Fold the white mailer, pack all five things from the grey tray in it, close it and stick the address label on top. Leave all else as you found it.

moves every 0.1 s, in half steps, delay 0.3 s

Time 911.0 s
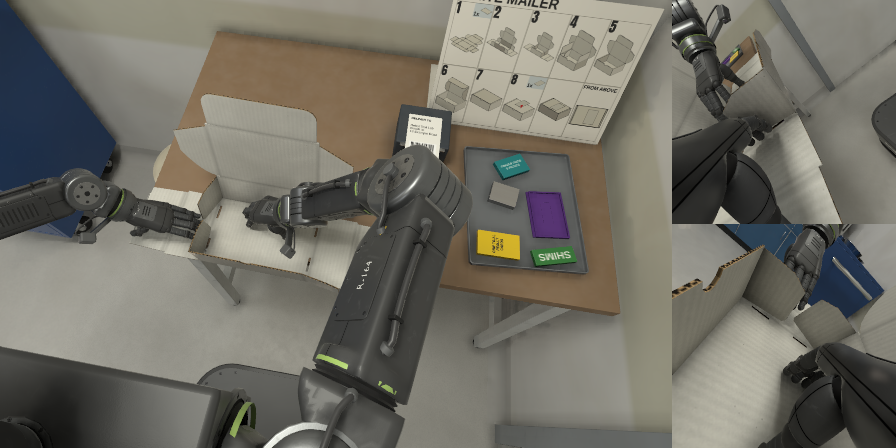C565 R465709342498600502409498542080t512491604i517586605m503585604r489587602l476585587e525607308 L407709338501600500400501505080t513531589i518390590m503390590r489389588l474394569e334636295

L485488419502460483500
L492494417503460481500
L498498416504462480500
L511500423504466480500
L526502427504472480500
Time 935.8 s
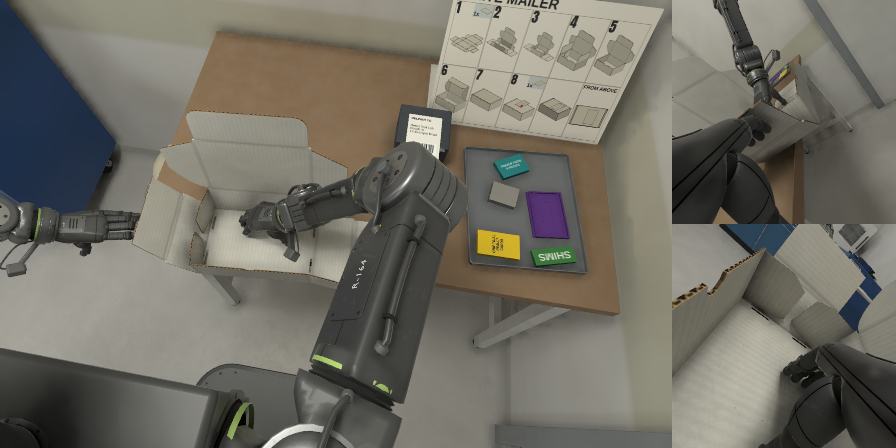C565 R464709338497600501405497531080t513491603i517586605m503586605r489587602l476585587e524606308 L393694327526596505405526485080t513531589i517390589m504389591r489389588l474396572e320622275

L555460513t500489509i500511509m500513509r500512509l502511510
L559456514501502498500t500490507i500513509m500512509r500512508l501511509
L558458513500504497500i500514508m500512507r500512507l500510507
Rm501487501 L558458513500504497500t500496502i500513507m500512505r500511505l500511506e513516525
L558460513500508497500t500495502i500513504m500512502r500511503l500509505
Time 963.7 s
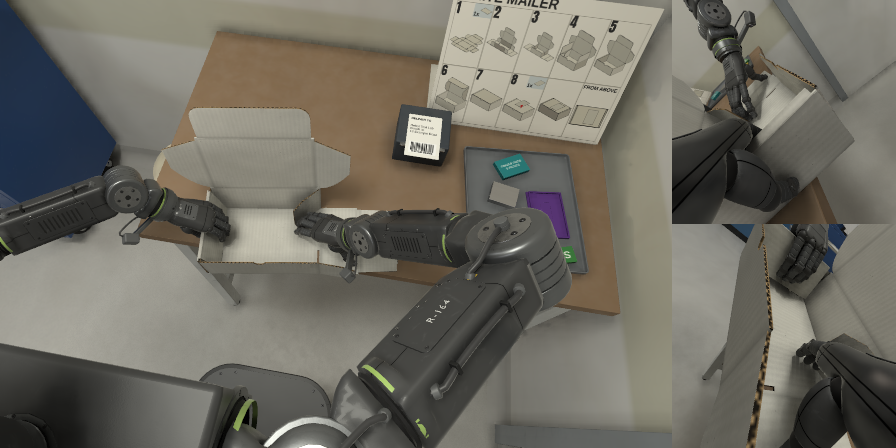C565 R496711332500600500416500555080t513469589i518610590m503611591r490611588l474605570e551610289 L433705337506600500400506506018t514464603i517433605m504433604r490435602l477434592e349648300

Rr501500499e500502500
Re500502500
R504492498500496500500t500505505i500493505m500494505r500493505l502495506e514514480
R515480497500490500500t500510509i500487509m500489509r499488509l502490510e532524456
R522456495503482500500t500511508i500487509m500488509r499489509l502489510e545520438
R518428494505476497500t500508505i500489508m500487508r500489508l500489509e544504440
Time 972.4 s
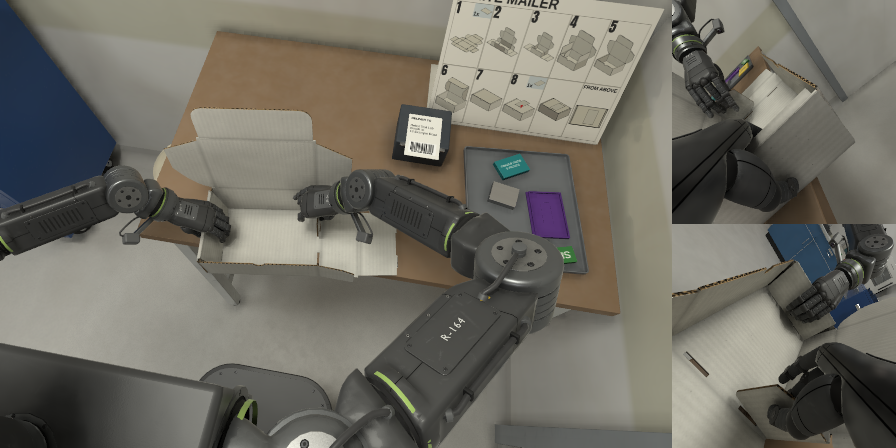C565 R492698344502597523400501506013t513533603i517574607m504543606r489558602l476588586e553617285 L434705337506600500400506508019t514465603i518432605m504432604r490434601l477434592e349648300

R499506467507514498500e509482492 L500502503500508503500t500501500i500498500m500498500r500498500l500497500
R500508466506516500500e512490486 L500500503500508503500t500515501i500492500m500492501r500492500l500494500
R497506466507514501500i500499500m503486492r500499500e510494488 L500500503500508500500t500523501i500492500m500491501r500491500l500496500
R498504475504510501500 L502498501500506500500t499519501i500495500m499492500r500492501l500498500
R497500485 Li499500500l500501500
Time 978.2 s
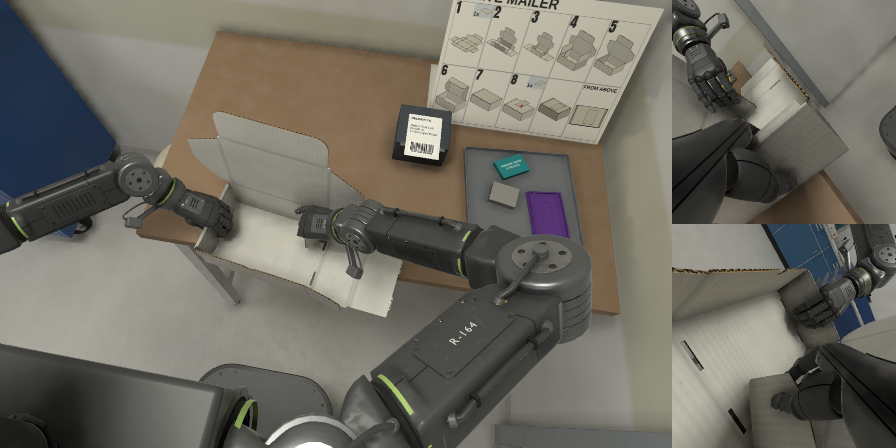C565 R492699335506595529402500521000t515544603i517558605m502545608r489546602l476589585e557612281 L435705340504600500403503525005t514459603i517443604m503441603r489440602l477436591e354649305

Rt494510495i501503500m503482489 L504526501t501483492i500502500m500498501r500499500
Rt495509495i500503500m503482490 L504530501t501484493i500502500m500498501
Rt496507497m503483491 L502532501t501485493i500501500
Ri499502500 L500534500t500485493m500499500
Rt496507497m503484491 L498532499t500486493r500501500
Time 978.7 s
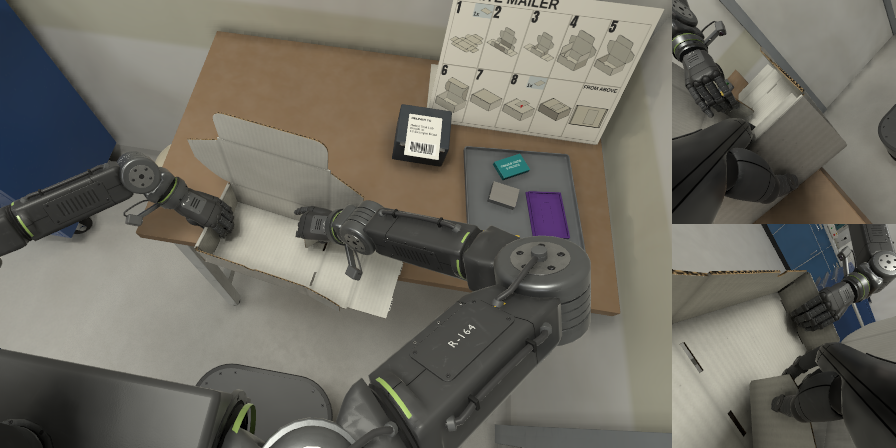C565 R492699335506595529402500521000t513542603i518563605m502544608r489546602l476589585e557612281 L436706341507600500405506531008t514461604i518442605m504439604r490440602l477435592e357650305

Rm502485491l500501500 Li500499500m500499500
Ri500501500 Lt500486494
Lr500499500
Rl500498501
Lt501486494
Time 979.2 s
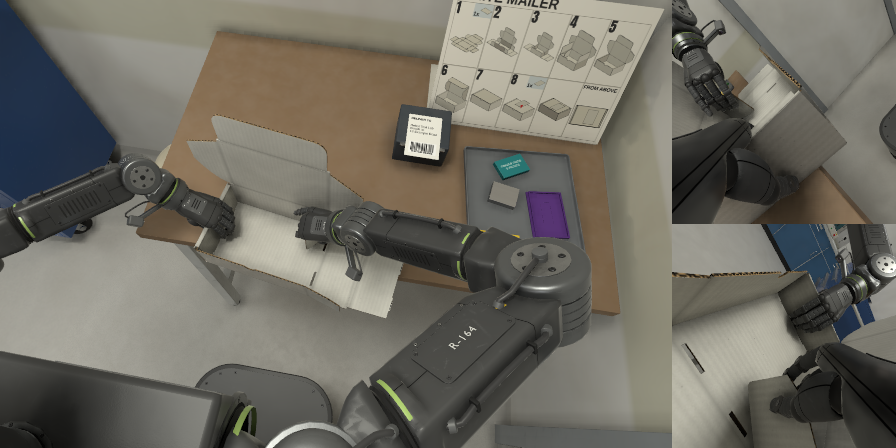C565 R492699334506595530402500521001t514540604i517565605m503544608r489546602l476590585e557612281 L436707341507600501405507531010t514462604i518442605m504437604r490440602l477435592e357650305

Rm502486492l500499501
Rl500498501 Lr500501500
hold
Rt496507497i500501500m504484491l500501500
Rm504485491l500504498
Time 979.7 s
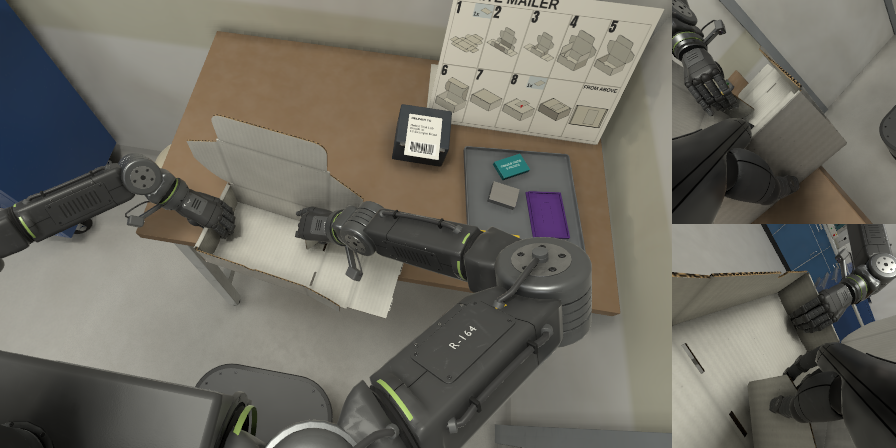C565 R492699334506595530402500521001t513541604i517566605m501543608r489546602l477586587e557612281 L436707341507600500405507531010t514462604i518441605m504437604r490439602l477435592e357650305

Rt497505498m503489494l500502499 Lr500499500
Rt499502499i500499500m500496498l500499501 L497524500
R500504500497502500500t499500500i500499500m499500500r500501500 L497520500
R502508491486506504500t499499500i500501500m499501500r500502500l500499500e499498502 L497518500
R503514481472510508500t499498500i500503500m500502499r500503500l500502498e500508497 Lr500501500
R504518471462512510500t499497500i500504500m500502499r500503500l500503498e500512497
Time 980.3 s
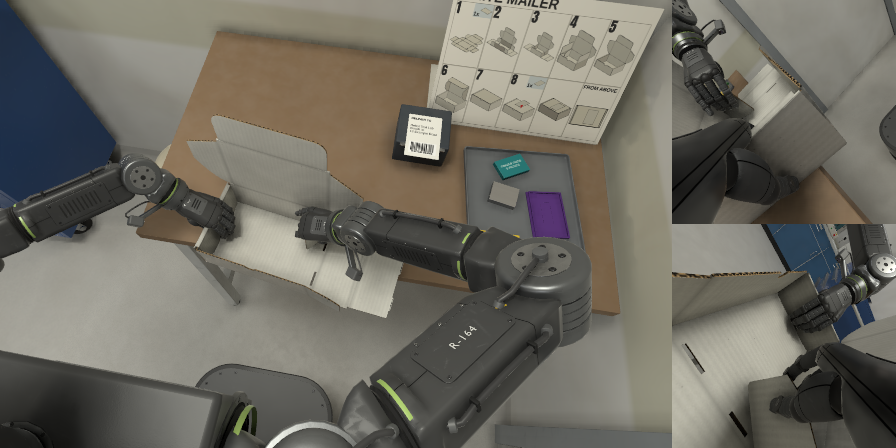C565 R492699334506595529402500521002t514540604i517566605m501544608r489546602l477586587e557612281 L436707341507600500405507531010t514462604i518441605m504437604r490439602l477435592e357650305

R504522461460514510500t499491500i500506500m500507499r500504500l500507496 Lt500487495
R507526446465516510500t499480499i500511500m501517498r500508500l499512491
R513528430475518508500t500476499i500514500m502519498r500512500l498513489 Lr500499500
R529532408485518505500t500478500i500516499m501515499r500515500l498511488e533516436 Lt501487495i500502499m500502500r500501500
R548532399493518502500t500481500i500516495m502516499r501519500e544524406
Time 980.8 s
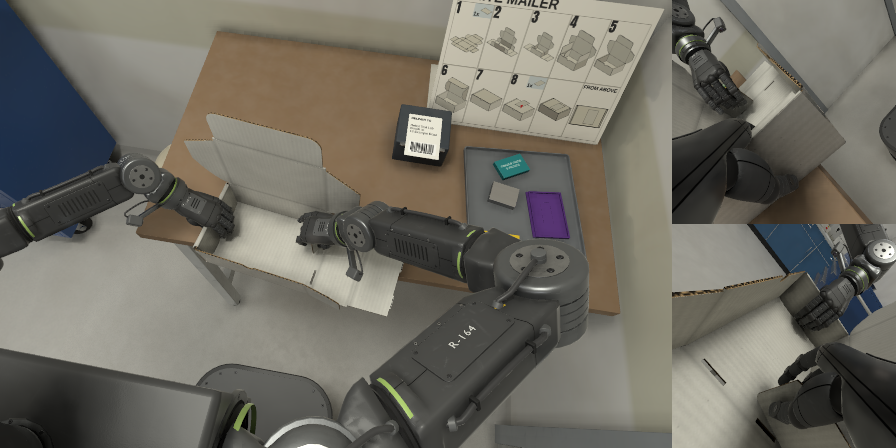C565 R493702329503600509404500528015t513533604i517572606m501550607r489552602l476591583e557614280 L435707341508600500405507530008t514460603i518441605m504437604r490440602l477435592e357650305

R577528408497514500500t500480500i500516492m501517500r501516501
R598522429500512500500t500482499i500515491m501520499r500519499 Lr500501500
R610518452500510500500t500483496i500515489m501520496r500519497l499503497 Li500501500
R613516473498508499500t500485494m503511493r500520493 Lt501485494
R601514508498508499500t500485492m502514489r500515492
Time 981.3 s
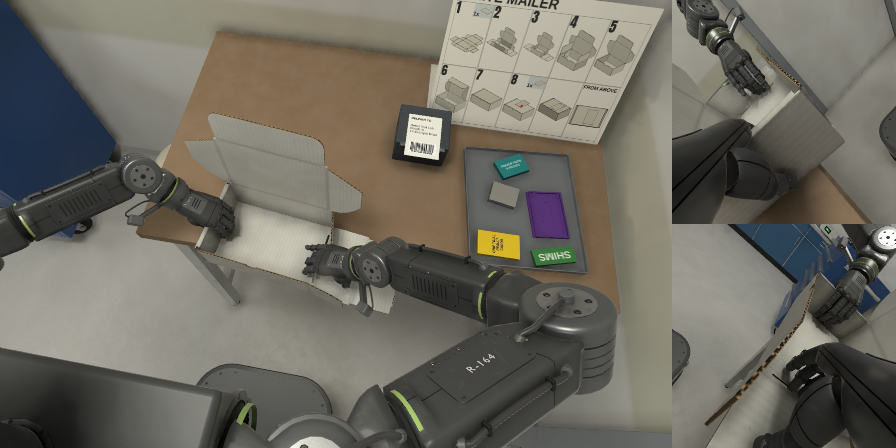C565 R502708311500600500408500539080t512498604i517597600m502587605r490577603l475603573e566617263 L436707341507600500405507531007t514461604i518442604m504439604r490441602l477435592e357650305

R582510534498508499500t498484489m501516484r500516489 Lr500501500
R551506536t500488491m500511486
Rm499502496r500509493
Rt501497497m499496504r500506495
R503500503m499494506r500502498
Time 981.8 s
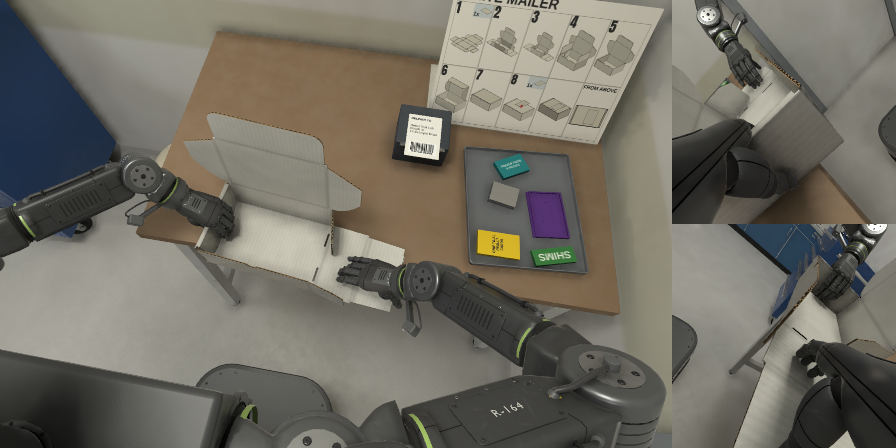C565 R522710309500600500411500545080t511473594i517609590m505614588r490606592l474605570e568618253 L435707341507600499405507530007t514460604i518442604m504439604r490441602l477436592e357650305

Rr500499501
hold
R500500518500504500500 L500518497497498503500
R499498541500508500500m500499502 L500518497499498507500
R493496554500512500500 L500520497501498508500
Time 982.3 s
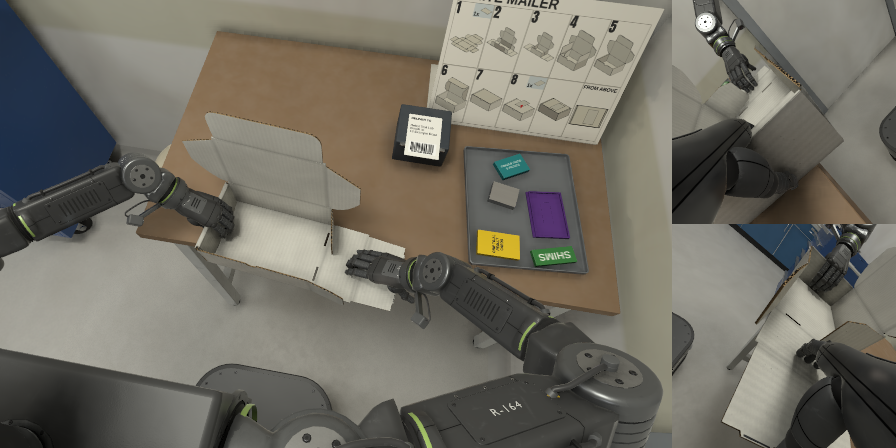C565 R524710311500600500411500546080t512468589i517610590m503612590r490611587l474605569e568618253 L435707341507600499405507530007t514460604i518441604m504439604r490441602l477436592e357650305

R483496551500512500500m500500501e489498543 L501520498501498508500
R467498535500512500500e489494543 L501520498499498507500
R455500519m500500499e491492535
R448500505500506500500e491492532 L500520497
R447500494500504500500e493490526
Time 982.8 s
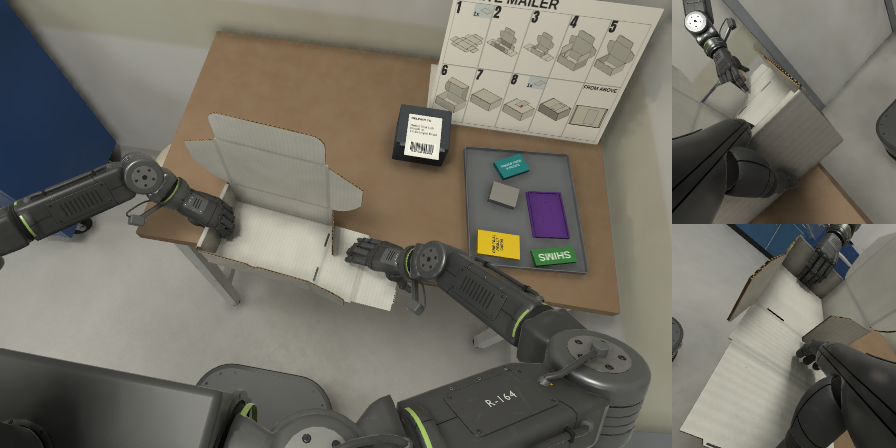C565 R522710318500600500414500551080t512468589i517610590m504611592r490611588l474605569e567618259 L436707341503600501405503530006t514459604i518441604m504439604r490441602l477436592e357649306

R455498491e496492517 Ll500501500
hold
hold
hold
Ll500501500
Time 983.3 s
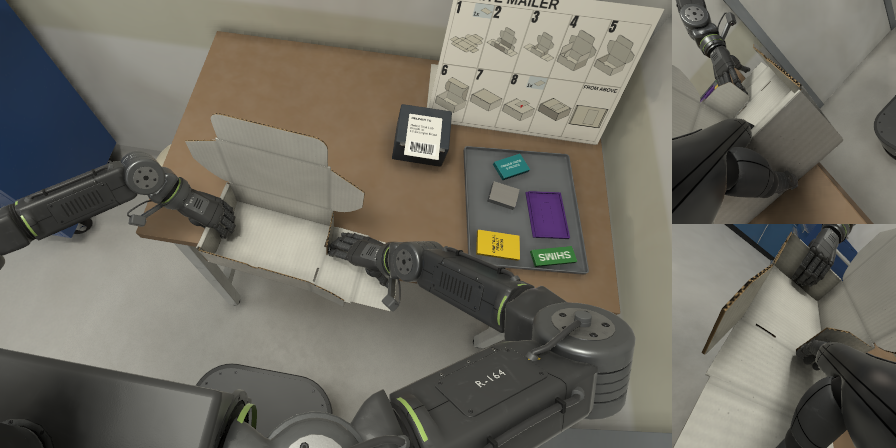C565 R513710319500600500416500555080t512468589i517610590m504611591r490611588l474605569e565616264 L436707341502600501405502530006t514459604i518441604m504439604r490441602l477436592e357649306

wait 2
Ll500501500
R499502502
hold
R500502503 Ll501501500
R500502503
hold
Ll500501500
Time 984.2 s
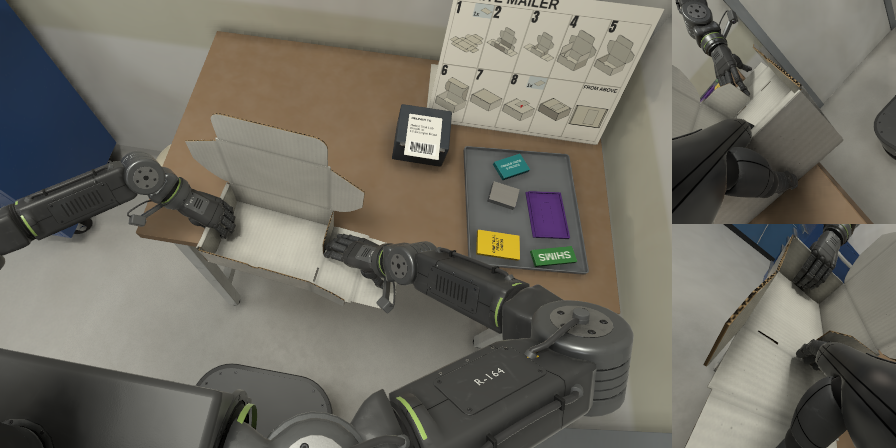C565 R512710319500600500416500554080t512468589i517610590m503611591r490611588l474605569e565617264 L436707341502600501404502530006t514459604i518441604m504439604r490441602l476437592e357649306

hold
R495502503500502500500
R475504513500506500500e490506521 Ll500501500
R455508525498512499500e484520528
R437514536498520499500e477538530
R432518539500524500500e474552525
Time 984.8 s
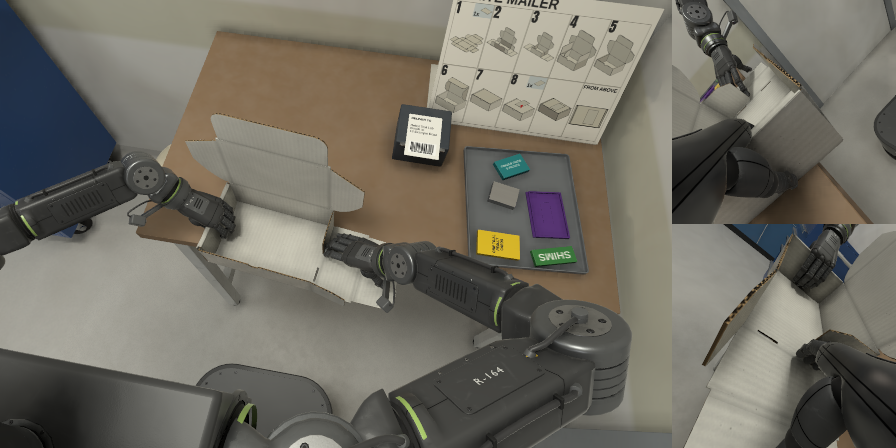C565 R511710319500600500417500555080t512468589i517610590m503611591r490611588l474605569e565617266 L436707341502600501404502530006t514459604i518441604m504439604r490441602l477438592e357649306

R446516538502522501500 Ll500501500
R465510531
R483508520
R491506511t498501500m500499502l500501499
R496506505498502499500t497501500i501501499 L500520497499500502500
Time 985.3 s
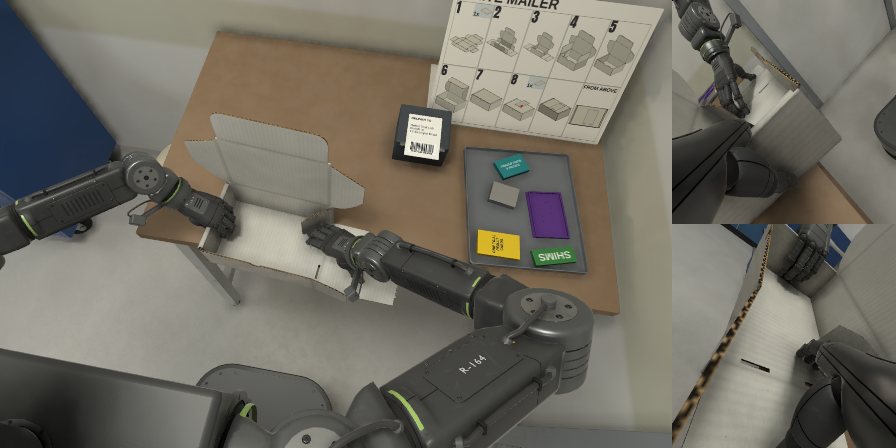C565 R500713326499600500425500566080t512468589i517610590m504612589r490611588l474605570e560625270 L436707341502600501404502529006t514459604i518441604m504439604r490441602l477439592e358649306

Rt499501500m499498502
Rt501500500l500501498
Rm499498502
Rt502500501
Ri500499501m499498503
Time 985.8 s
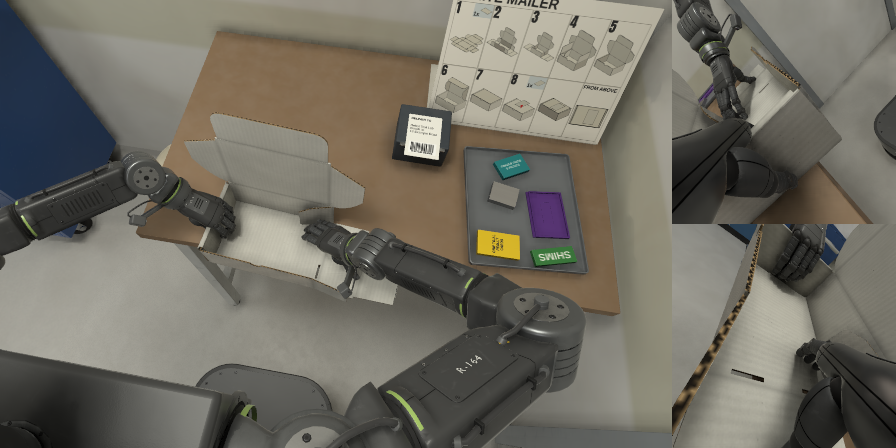C565 R498713327499600500426499567080t511469588i518611589m504612590r490611588l474605570e559626271 L436707341502600501404502529006t514459604i518441604m504439604r490441602l477439592e358649306

hold
Rt502501500m499497502
Rm499497502l499503496
Rl499503495
R514504493497492497500
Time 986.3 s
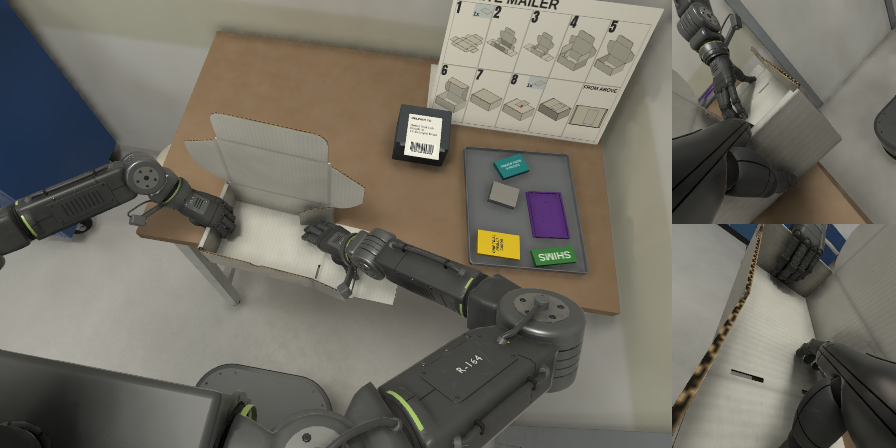C565 R498712327499600501426499567080t512469589i518610590m504611591r490611588l475604571e560626271 L436707341502600501404502529006t514459604i518441604m504439604r490441602l477439592e358649306

R537500484497478497500t502501501e508458512
R561498481497470497500e515456497
R577496481497468497500m500495503l499502496
R582494478498476499500t499500501m500495503
R583490471499488502500t498499500m501496502l499501498
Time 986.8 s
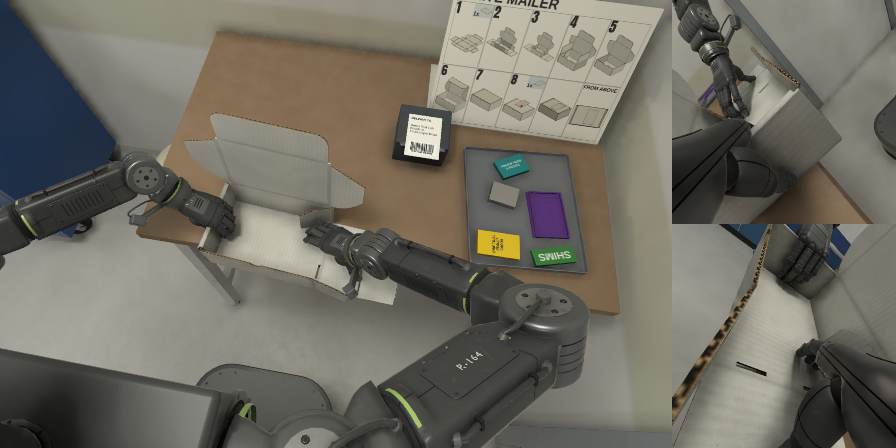C565 R502712326500600500420500560080t515469589i518610590m502612590r490611588l474605570e561621272 L436707341502600501404502529006t514459604i518441604m504439604r490441602l477439592e358649306

R579490454499504502500l500501500
R573494436500518500500m501501499l501500500
R559498422498530499500m500503499l501500500
R543502413498538499500m500503499l500500501
R526500412498544499500m500502499
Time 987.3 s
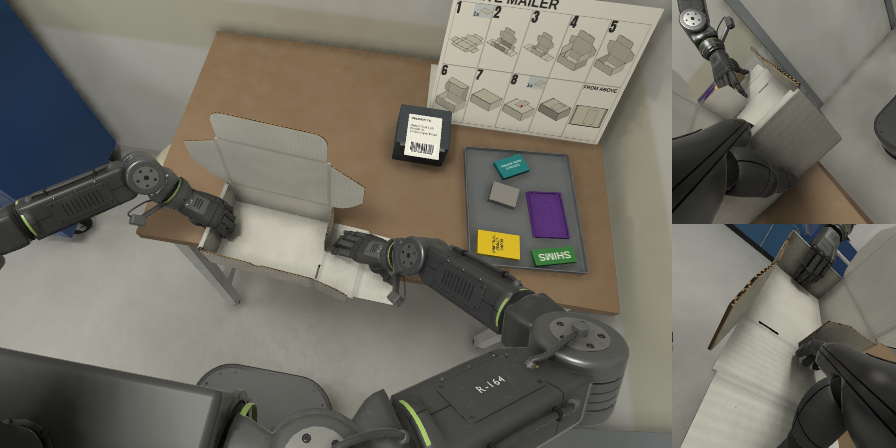C565 R519711318500600500416500555080t513469589i518610590m503608593r490611588l474606569e566620259 L436707341502600501404502529006t514459604i518441604m504439604r490441602l477439592e357649306

R509498410499544502500
R495496411499544502500m500500499
R485496410499542502500
R478498410500542500500
R464500403501544498500
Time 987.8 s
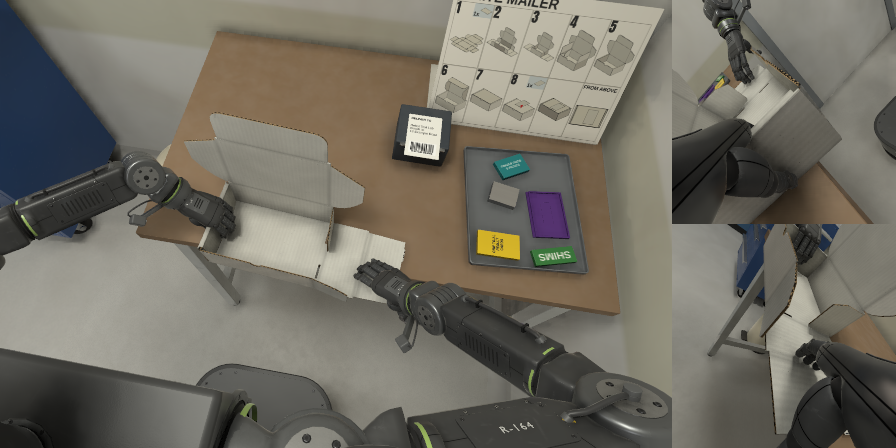C565 R525711300500600499436501577080t513469589i518610590m503611591r490611588l474604571e571615241 L436707341502600501404502529006t514459604i518441604m504439604r490441602l477439592e357649306

R446502403503544500500
R428500412503546500500
R419500435503544503500
R415502477502536501500
R424504506500524500500
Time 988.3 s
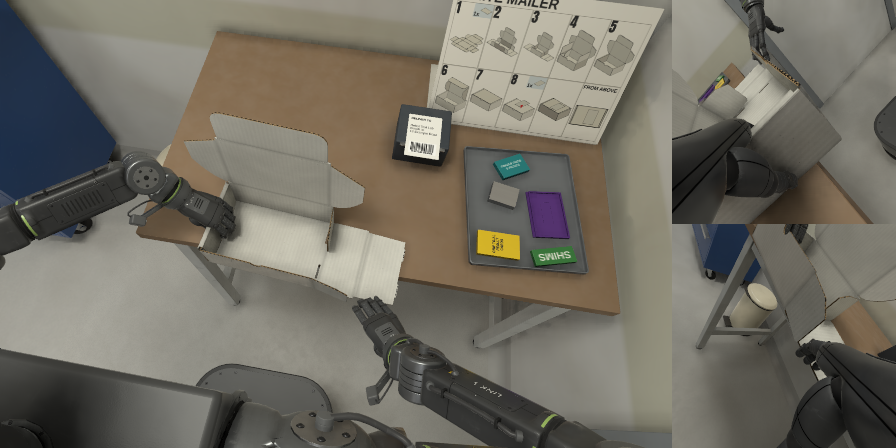C565 R517711280501600499462501593080t513469589i518610590m503611591r490611588l474604571e570615229 L436707341502600501404502529006t514459604i518441604m504439604r490441602l477439592e358649306

R450504515500512500500
hold
R493502505500502500500
hold
hold
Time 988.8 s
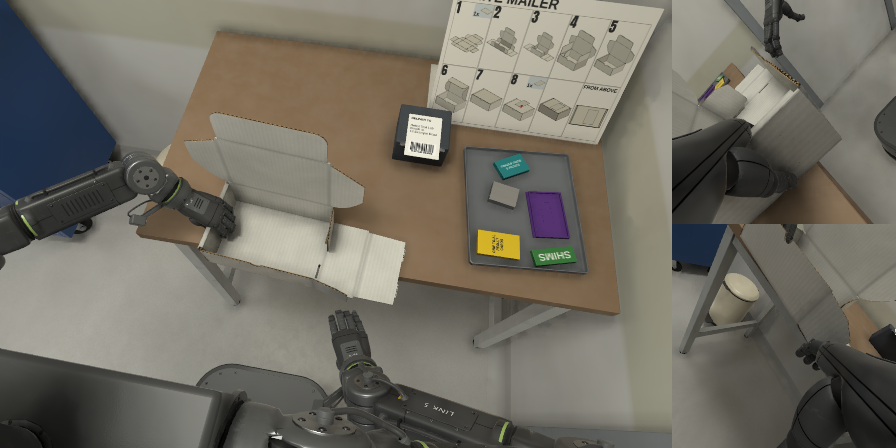C565 R503711278500600500479500598080t513469589i518610590m503611591r490611588l474604571e567626231 L436707341502600501404502529006t514459604i518441604m504439604r490441602l477439592e358649306

R502496528500496500500
R506494555499490502500
R520494572499480502500
R531494574500468500500
R536494568500460500500
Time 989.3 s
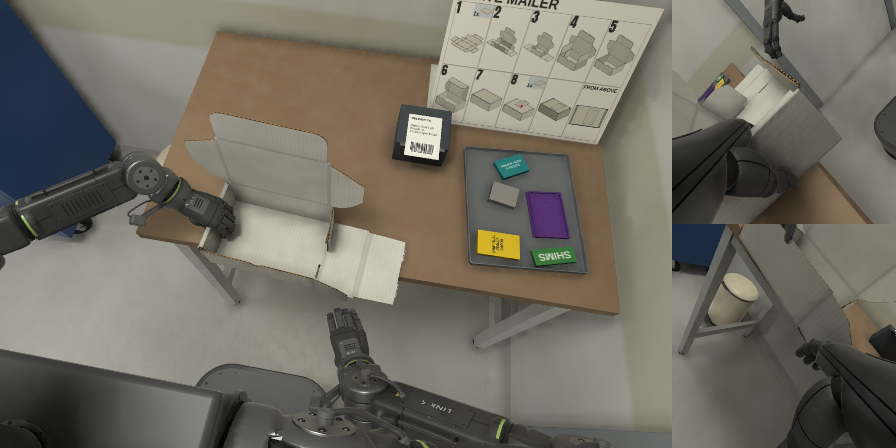C565 R504711281500600500478500597080t513469589i518610590m503611591r490611588l474604571e567627232 L436707341502600501404502529006t514459604i518441604m504439604r490441602l477439592e358649306

R535492564500456500500
R527492560500456500500r499501499
R520494559502456501500
R511496557502454501500r499502499
R507498556502454501500r500501500
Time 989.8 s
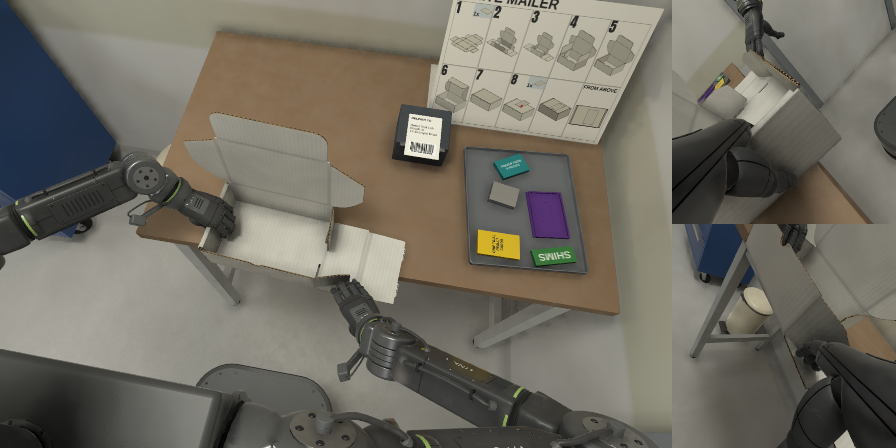C565 R510710295500600499452501588080t513469589i518610590m504610591r490610588l474604571e569623237 L436707341502600501404502529006t514459604i518441604m504439604r490441602l477439592e358649306

R504500551500454500500
R504502548500454500500r501499500
R502502544500454500500m499502499
R500502543500456500500e489486565
R496502541498456499500e486502554
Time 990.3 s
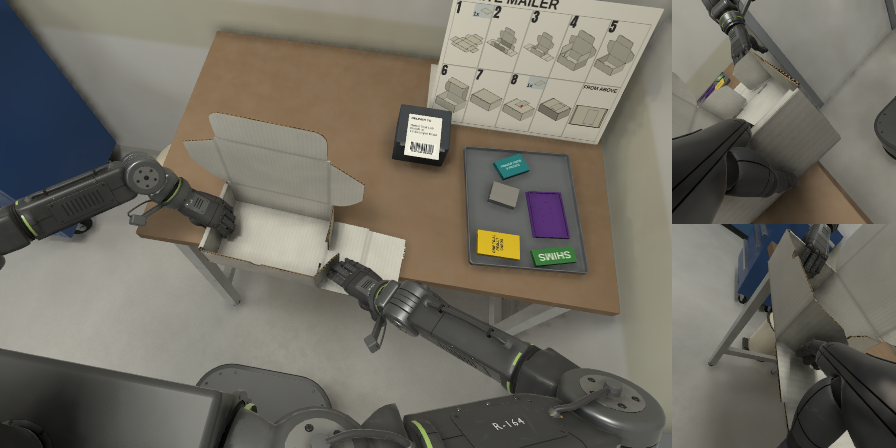C565 R511710306500600499426500567080t513469589i518610590m504610591r489611588l474604571e569619250 L436707341502600501404502529006t514459604i518441604m504439604r490441602l477439592e358649306

R487504539500454500500e482518545
R476504540500452500500
R463504537500454500500
R447506528500456500500i500501499
R438510517500462500500
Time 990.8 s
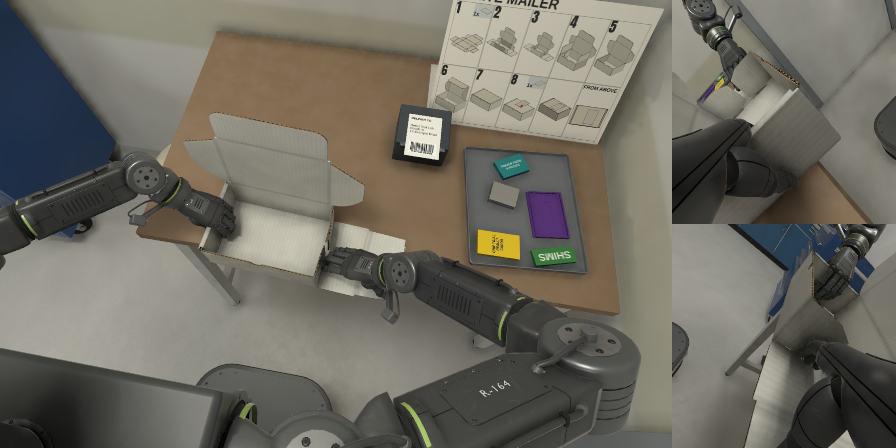C565 R510710314500600499408501540080t513469589i518609590m503611591r490611587l474604571e565619262 L436707341502600501404502529006t514459604i518441604m504439604r490441602l477439592e357649306

R441510504500474500500i500503498m501499500
R454506495500486500500
hold
hold
R497500497m500500501
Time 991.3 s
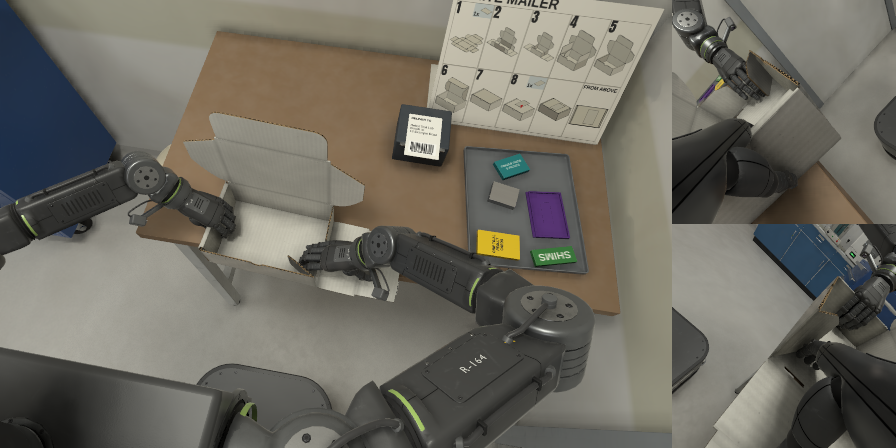C565 R500712318501600499401501517080t513469589i517610590m503611590r490611587l474604571e560624271 L436707342502600501404502529006t514459604i518441604m504439604r490441602l477439592e358649306

R498500499
hold
hold
hold
R500500500i501501499
R503498500500498500500
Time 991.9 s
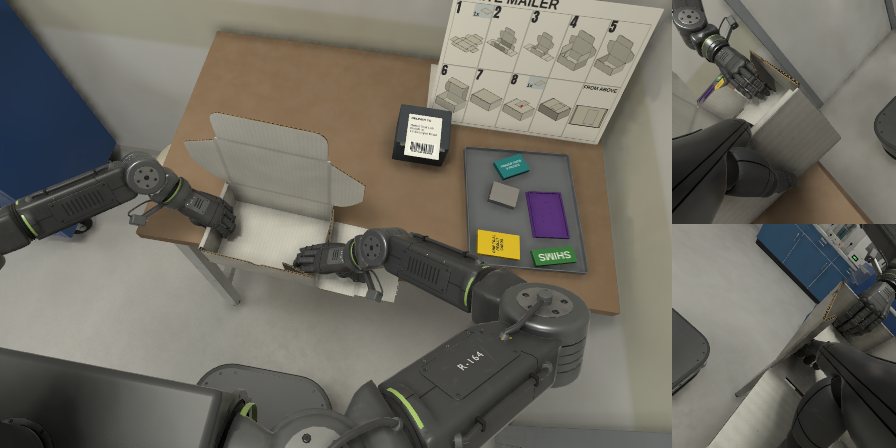C565 R498712317500600499401500517080t513469589i517610590m503611591r490611587l474604571e560624272 L436707342502600501404502529006t514459604i518441604m504439604r490441602l477439592e358649306

Ri502501499
R507500501500500500500
R525498505500506500500
R545498509500512500500i501500500
R553496503500522500500
R550496491500530500500e524480460
R549494479500534500500i500499501e526474454
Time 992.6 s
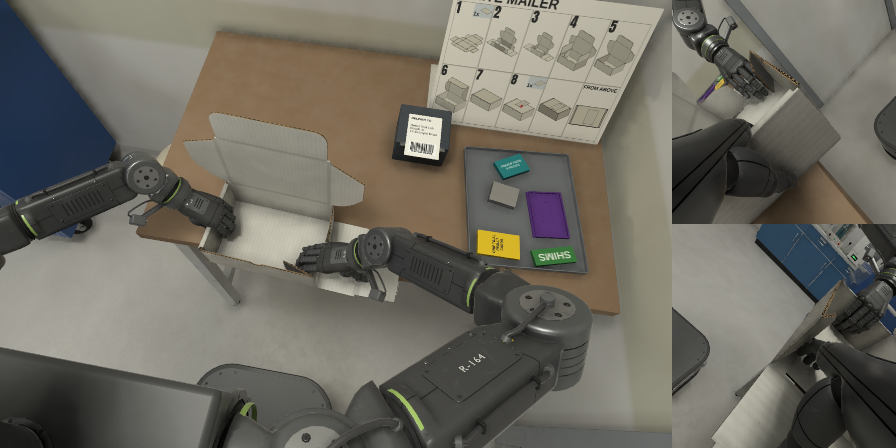C565 R502712317500600499402500519080t513469589i518611589m503611591r490611587l474604571e561624270 L436707342502600501404502529006t514459604i518440604m504439604r490441602l477439592e357649306

R553490472500534500500l500501498
R564486468500528500500
R575484465500522500500
R586488458502516504500
R594498449503514508500
